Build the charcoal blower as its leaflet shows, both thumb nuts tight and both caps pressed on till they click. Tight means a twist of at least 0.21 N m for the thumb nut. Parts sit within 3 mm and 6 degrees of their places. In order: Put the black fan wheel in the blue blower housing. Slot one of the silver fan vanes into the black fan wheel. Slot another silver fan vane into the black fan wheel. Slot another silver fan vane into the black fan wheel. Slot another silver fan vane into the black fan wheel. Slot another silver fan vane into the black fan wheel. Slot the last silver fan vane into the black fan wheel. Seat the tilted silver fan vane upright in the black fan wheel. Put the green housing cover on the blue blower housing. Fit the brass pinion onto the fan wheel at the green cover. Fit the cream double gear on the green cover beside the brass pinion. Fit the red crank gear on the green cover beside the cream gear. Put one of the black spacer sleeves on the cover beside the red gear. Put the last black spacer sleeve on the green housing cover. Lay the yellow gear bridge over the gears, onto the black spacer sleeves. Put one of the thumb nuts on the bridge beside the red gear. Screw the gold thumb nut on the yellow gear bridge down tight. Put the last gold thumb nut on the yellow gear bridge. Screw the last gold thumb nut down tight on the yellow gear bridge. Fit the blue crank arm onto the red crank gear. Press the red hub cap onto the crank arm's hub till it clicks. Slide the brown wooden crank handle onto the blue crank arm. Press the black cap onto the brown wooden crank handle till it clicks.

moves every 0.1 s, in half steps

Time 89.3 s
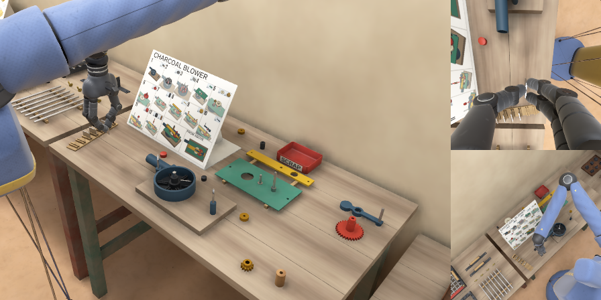C535 R412688550500600500430500429000t500489677i515510678m485511678e499560508

R575482443499516499500e560482405
R575482443499516499500e555484401
R572484442499516499500e553488398
R569486442499516499500e549494396
R571488444499516499500e546494393
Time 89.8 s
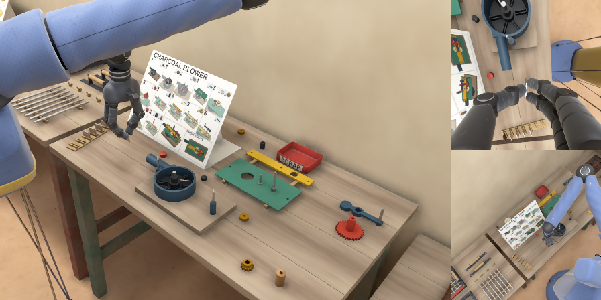C535 R430684536500600501421500439000t500489677i515510678m485511678e513556482

R571492444497516500500e542498391
R571498444497514500500e536504391
R572502442497514500500e533508391
R572504442494514500500e529510392
R572506442494514500500e523512392
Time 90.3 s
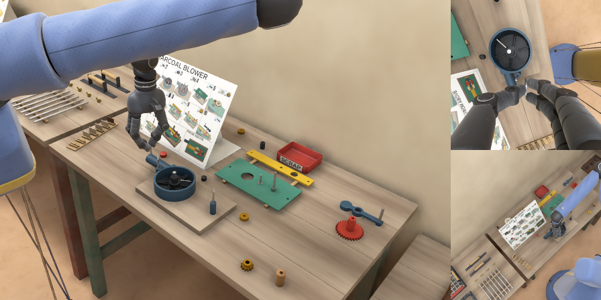C535 R452684519499600498413498451000t500489677i515510678m485510678e522556454

R571508441496514498500e519514390
R571504444496514498500e516512393
R566508445496514498500e512514400
R559518452497514500500e507520415
R547534462497510500500
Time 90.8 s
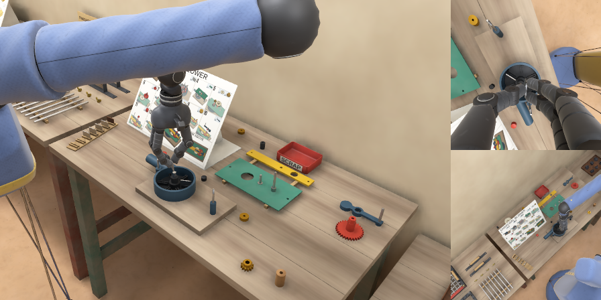C535 R470688505498600496407496463000t500489677i515510678m485510678e525560428

R531548475497506500500
R513560488
R503556497
R497544500
R497526500
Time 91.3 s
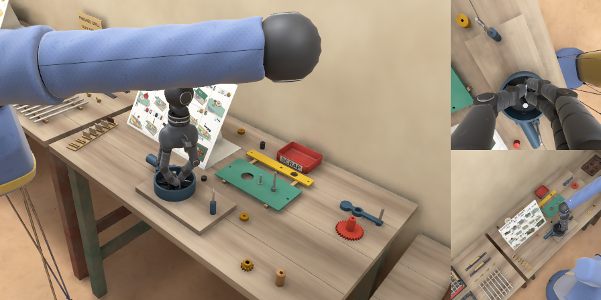C535 R473702502497600494407495464000t500489677i515510678m485510678e527570425

hold
hold
hold
hold
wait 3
R496496501
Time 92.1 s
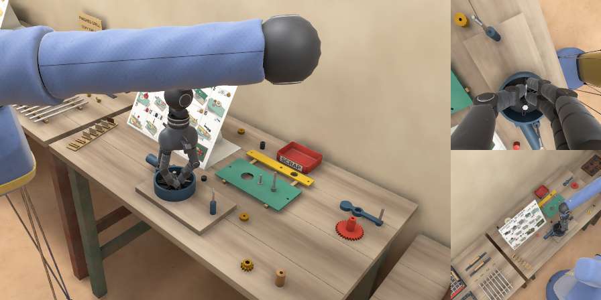C535 R473703502498600495407496464000t500489677i515510678m485510678e527571426

Re499496499
hold
hold
hold
R497498500
R497500500
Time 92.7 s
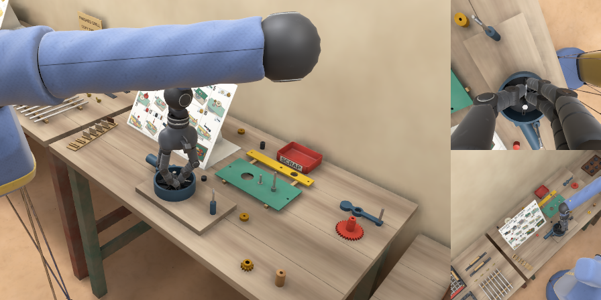C535 R473703502498600495407496464000t500489677i515510678m485510678e527570426

R497502500500500503500
R496502501498500504500
R497502503
R499504501
R497504500
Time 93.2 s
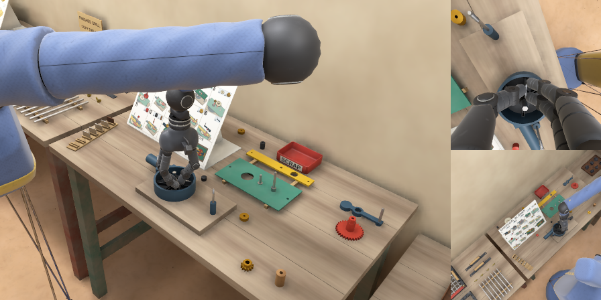C535 R473704502496600494407494464000t500489677i515510678m485510678e527571426

R497502500
R496502501
R497502503
R497502503
hold
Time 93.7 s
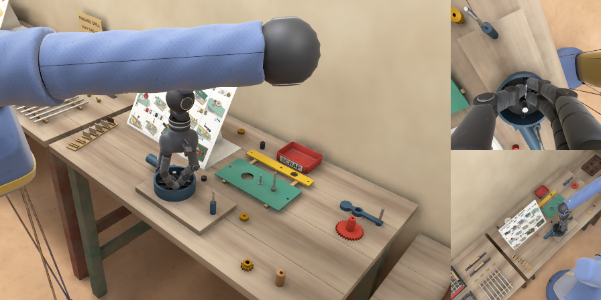C535 R473705503496600494407494464000t500489677i515510678m485510678e527572427

hold
R497498500
hold
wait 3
R496500501
hold
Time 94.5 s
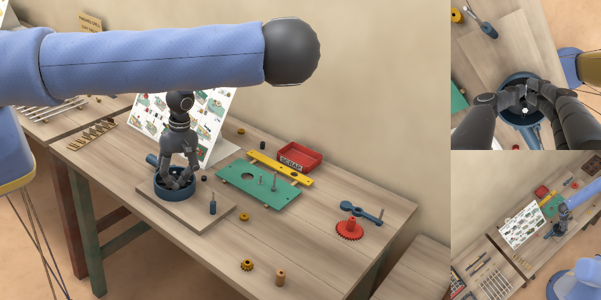C535 R473706502496600494407494464000t500489677i515510678m485510678e527573427

R497502500
hold
R497502500
R497498500
R497496500
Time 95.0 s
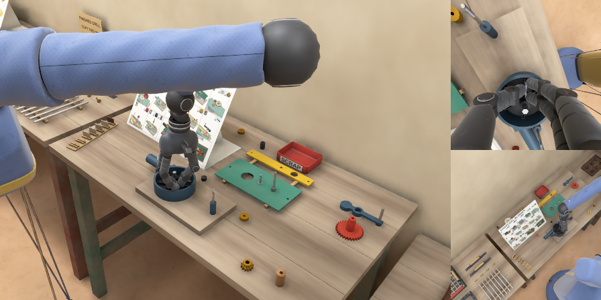C535 R473706503496600494407494464000t500489677i515510678m485511678e528573427

hold
hold
hold
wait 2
R496500501
hold
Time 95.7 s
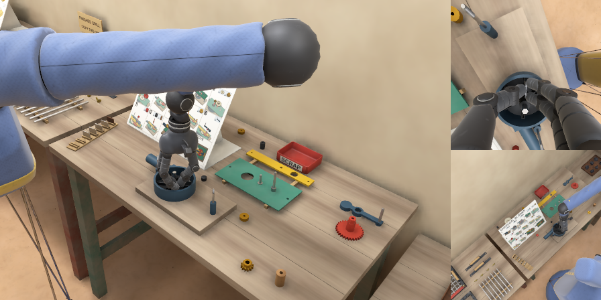C535 R472706503496600494407494464000t500489677i515510678m485511678e528573427

R496502501
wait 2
Rt500507497i500495498
Rt500503499i500497499m500497499
Rt500499500i500501500m500501500
Rt500498500i500502500m500502500
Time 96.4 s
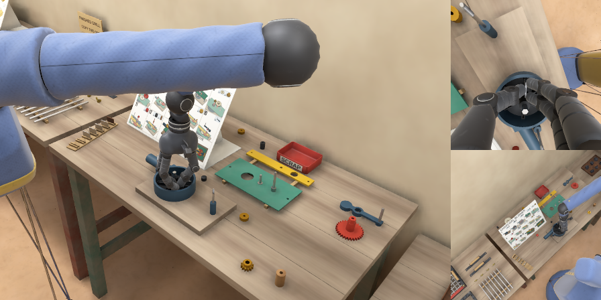C535 R472707503496600494407494464000t500488677i515510678m485511678e528573427

Rt500498500i500503500m500503500
R497498500
Rm500501500
Ri500503501
hold
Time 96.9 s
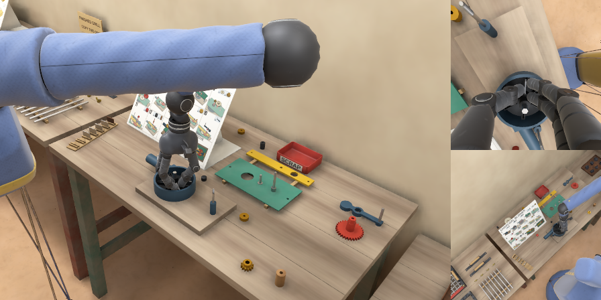C535 R472707503496600494407494464003t500486677i515511677m485514678e528574427

hold
Ri500503501
hold
Ri500504501
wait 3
Ri500504502
hold
hold
R496480498t500498500i500506502m500501500
R496458498i500506501
R496434501i500503500
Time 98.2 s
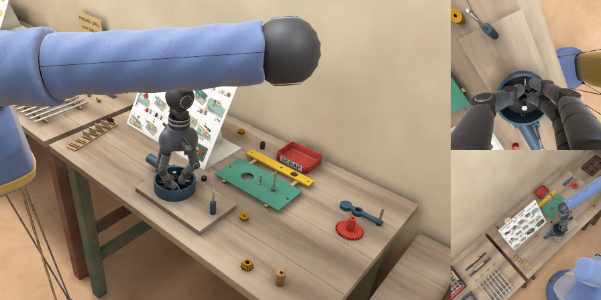C535 R472704503496600494407494464007t500486677i515516679m485514678e527571426

R493420504i500499499e492450483
R481422515500498500500i500497499e493450501
R468436527500494500500e493460525
R450460543500488500500e493474558
R434480555501484499500e493486585
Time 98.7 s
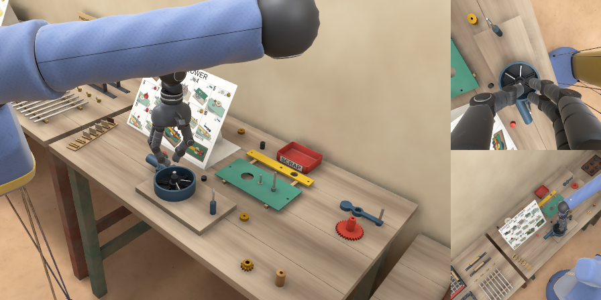C535 R468687506496600495408494461008t500484677i515515678m485514678e525560431

R424490562501482499500e491492600
R419494563503480500500e487496607
R418498561504480499500e482500605
R418498564504482499500e478500607
R418500564504482499500e473504604
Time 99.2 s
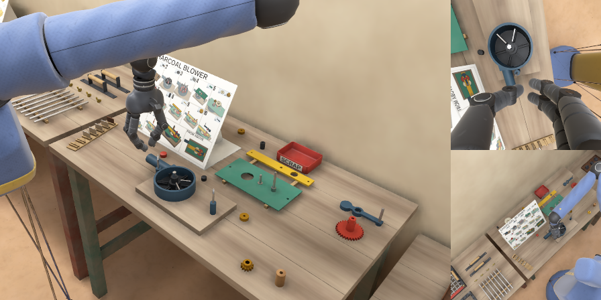C535 R446685524499600497417497445008t500484677i515515678m485514678e520557462

R419496566504482499500e468502602
R419498563504482499500e466504599
R419498566504480499500e462504597
R421504567503482500500e457510596
R421508567503484500500e455512593
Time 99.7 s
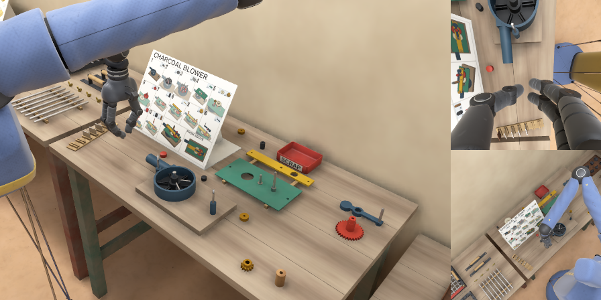C535 R425686542500600499427500431008t500484677i515515678m485514678e509558491

R423512567503484500500e452516590
R425516566501486501500e451520586
R426514567501486501500
R425516569503486500500
R423518567501486499500
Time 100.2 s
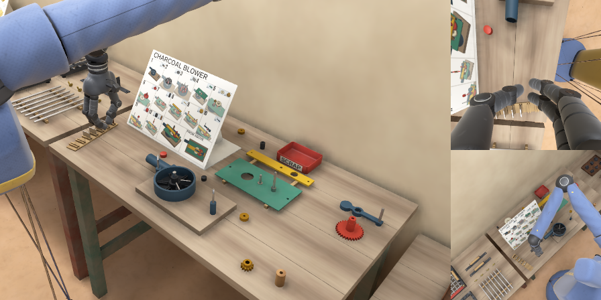C535 R406690560500600500437500422008t500484677i515515678m485514678e494562516

R422516569500486500500
R425516569500488500500e436518569
R428520566503488500500e436518564
R435526557503488500500e442522555
R445536547503488500500
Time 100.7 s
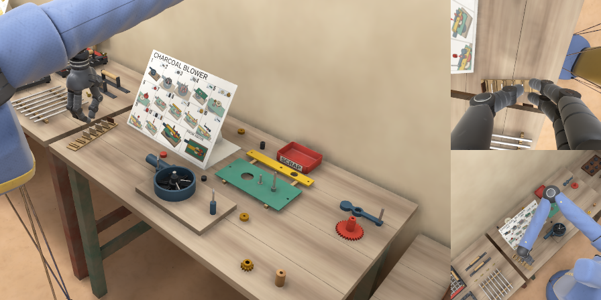C535 R387696577500600499447500415008t500484677i515515678m485514678e476567535

R465550532
R481558518
R493552507501500501500
R497538500
R499520499
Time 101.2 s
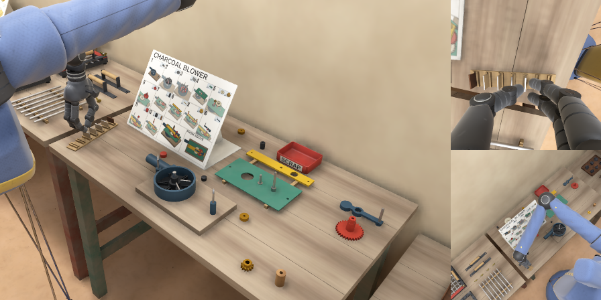C535 R382708582500600499449499414008t500484677i515515678m485514678e470577541

hold
hold
R499498499
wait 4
R499498499
hold
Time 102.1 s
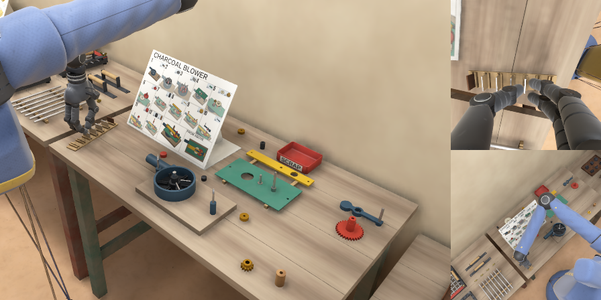C535 R382710582500600500449500414008t500484677i515515678m485514678e470578540

hold
R499500499
hold
hold
R497500500
R497504500
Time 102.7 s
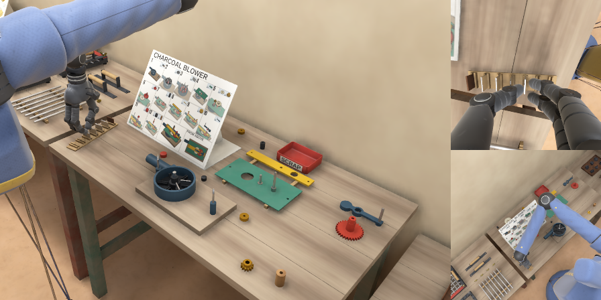C535 R382710582500600500449500414008t500484677i515515678m485514678e470578540

R497506500
R499506501
R499506501
R497506500
R496506498
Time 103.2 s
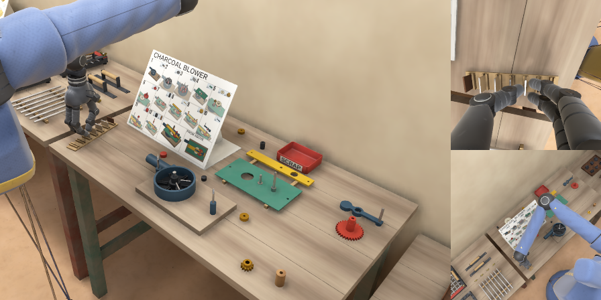C535 R382712582500600500449500414008t500484677i515515678m485514678e470580541

R497506500
R497506500
R497506500
R499504499
hold
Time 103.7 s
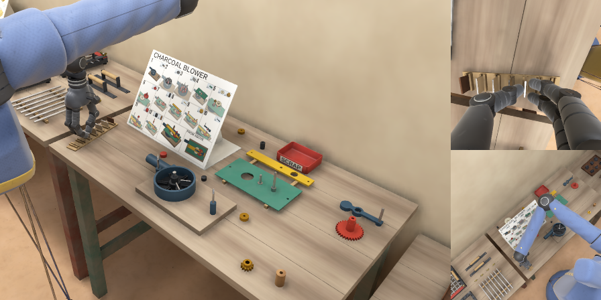C535 R382714582500600500449500414008t500484677i515515678m485514678e470581541

hold
hold
Rt500506500i500495500m500494500
hold
Rt500506500i500495500m500494500
Rt500502499i500499499m500498499
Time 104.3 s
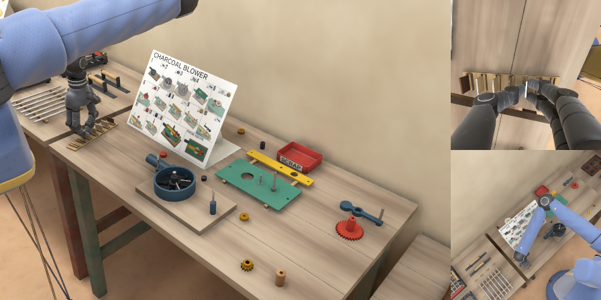C535 R382714582500600500449500414000t500488678i515511679m485511679e470581541

Rt500504498i500497499m500497498
Rt500507496i500495498m500495497
Rt500509496i500494497m500493497
hold
R497498500
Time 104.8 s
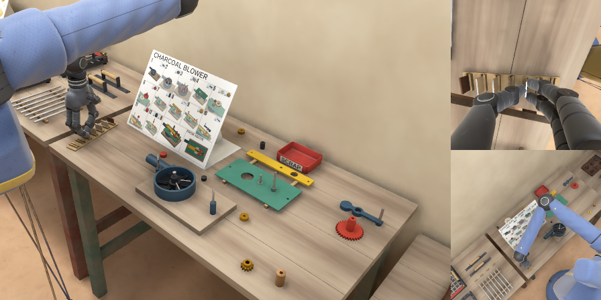C535 R382714582500600500449500414000t500489677i515511678m485510678e470581541

hold
hold
hold
R497480500
R499460499
R499438499e503452492
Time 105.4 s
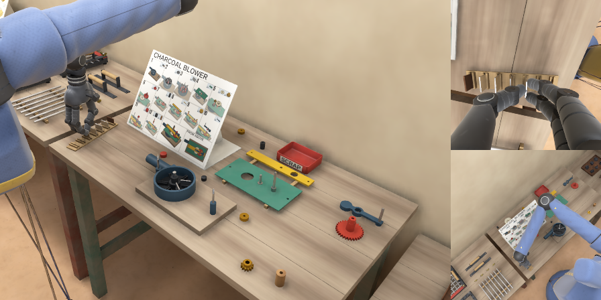C535 R382711582500600500449500414000t500489677i515511678m485510678e470578541

R502428496
R512426486500496500500
R525436474499488499500
R539454459499480499500
R552468450500472500500
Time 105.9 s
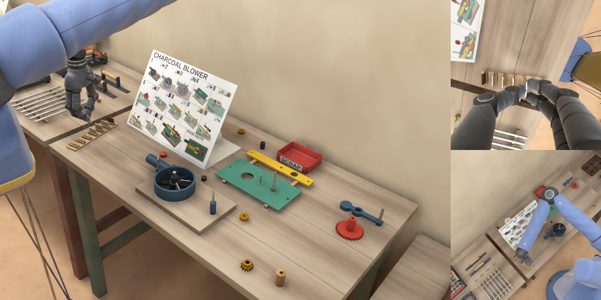C535 R387694577501600501456501410000t500489677i515511678m485510678e476565534

R561478442499468501500
R564482439497466500500e559472438
R564486436499466499500e557472435
R564486436499466499500e557474429
R564484436500468500500e557478423
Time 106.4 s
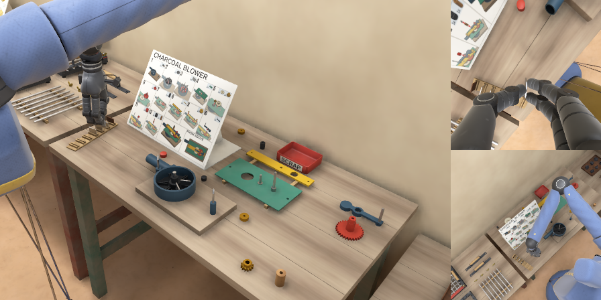C535 R403690562500600501483501402000t500489677i515511678m485510678e491557517

R564482439499468501500e556478422
R565484438497466500500
R565486438499466499500
R564486439499468499500
R564484439499468499500
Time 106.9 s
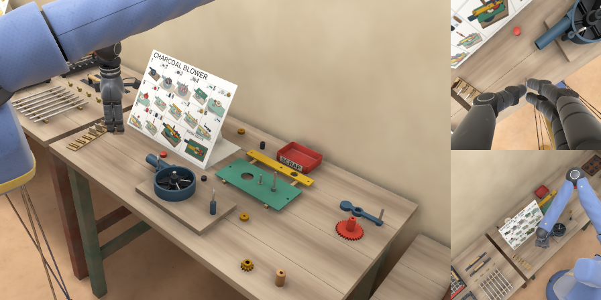C535 R421687546500600501513501401000t500490677i515511678m485510678e505552495

R565486441499468499500e544482403
R566488442499468499500e540484401
R569490448499468499500e537488401
R571492454497466497500e534494407
R577498460499466496500e530498411
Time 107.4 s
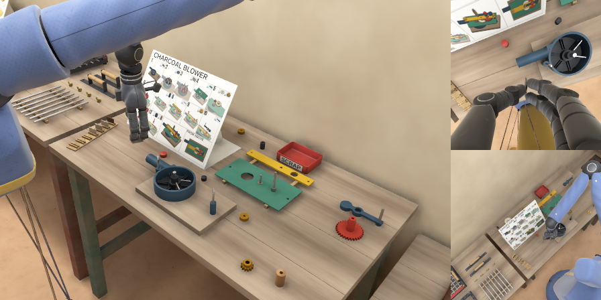C535 R441684530501600500545500410000t500490677i515511678m485510678e515548471

R581504464499468496500e527502413
R584506467497468494500e524504416
R582508468497466494500e518508419
R579508471499466493500e516508423
R575512472499468493500e516512429
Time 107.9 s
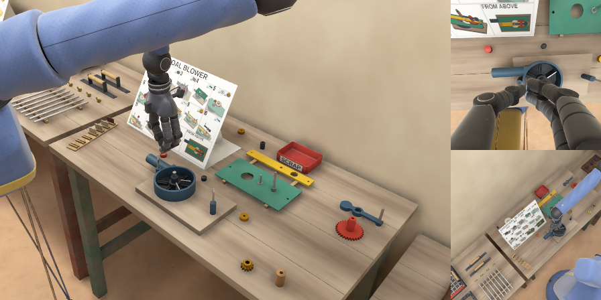C535 R461686522503600500567498426000t500490677i515511678m485510678e521549449

R561528474499476496500e515524445
R545546481499484496500e514536462
R524554491500492497500e512542486
R507556496e511544503
R497546500e510538508
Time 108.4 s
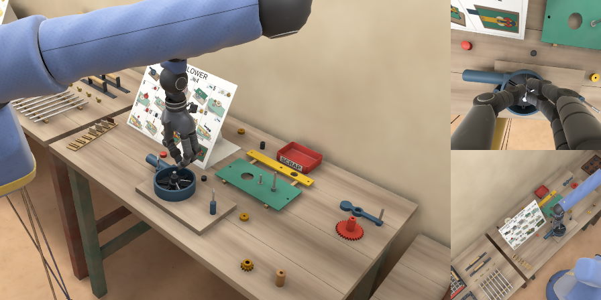C535 R474698517506600500579496438000t500490677i515511678m485510678e524557443

R497536500e507532505
R496518498
hold
hold
hold
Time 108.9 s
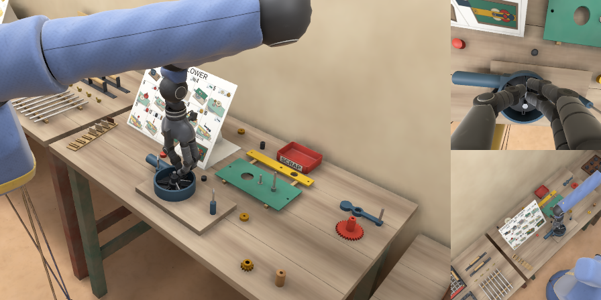C535 R474703517506600500578495438000t500490677i515511678m485510678e525561444

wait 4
R496498501
hold
hold
hold
R499498501500498500500
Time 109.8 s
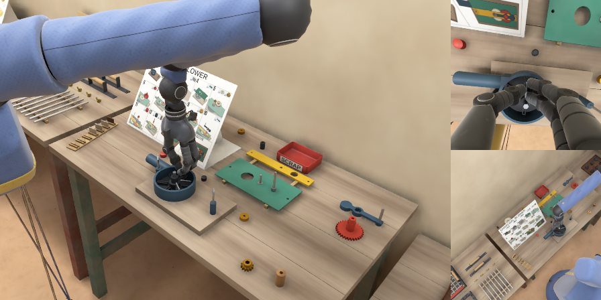C535 R474703517506600501578495438000t500490677i515511678m485510678e525561444

R499498501499496499500
R499500501
R499502501e503520492
R497502500e506532483
R499502499e506534483
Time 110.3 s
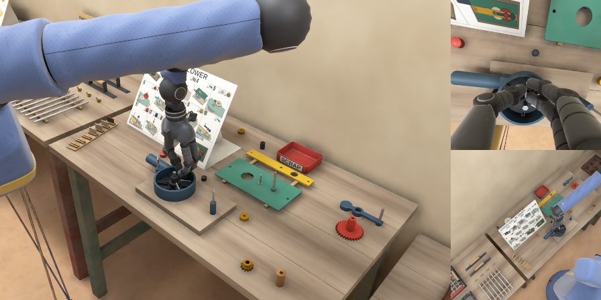C535 R474704517507600500579495439000t500490677i515511678m485510678e525564444

R497502500e505526490
R497504500e503518492
R496502501
R496502501
R497500500
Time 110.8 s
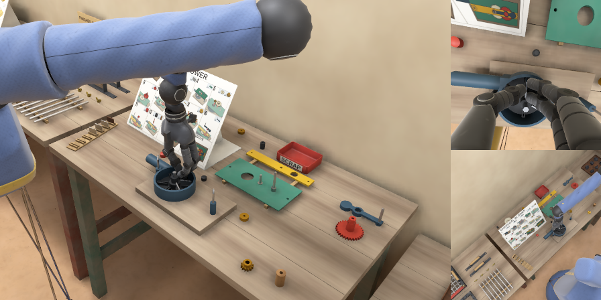C535 R474705517507600500579495439000t500490677i515511678m485510678e526567443

hold
hold
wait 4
R496498498
R497498497
hold
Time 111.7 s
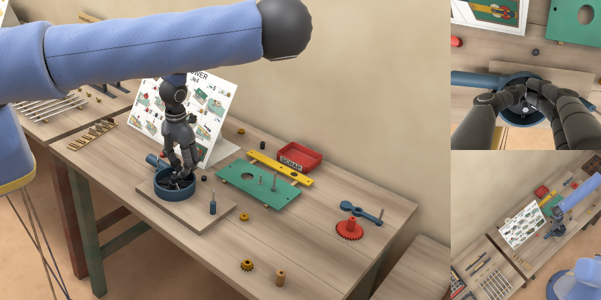C535 R474706517507600500579495439000t500490677i515511678m485510678e526567443

R499498499
hold
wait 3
R497498500
R497500500
hold
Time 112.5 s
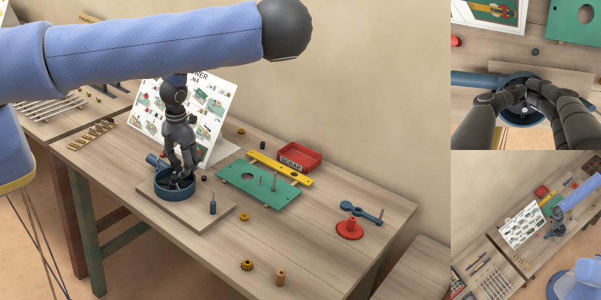C535 R474706516507600500579495439000t500490677i515511678m485510678e526568442

R497500500
R497500500
R497500500
R497500500
hold
